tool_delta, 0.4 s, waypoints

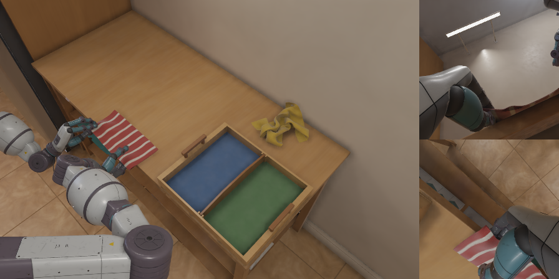R -333 1078 707, 56 17 81, -12 98 -12, 48, tips 21 23 153, 30 89 154, 6 93 154. L -492 1094 861, 83 17 54, -12 98 -12, 0, tips 18 -46 154, 25 -66 155, 5 -63 155. Base. Camera 1114, -1 81 59, 100 1 0

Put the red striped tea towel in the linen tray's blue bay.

R518501499500500500504t500500500i500510501m500500500 L500501501500500500500t506472490i503521492m501509495 B500500500
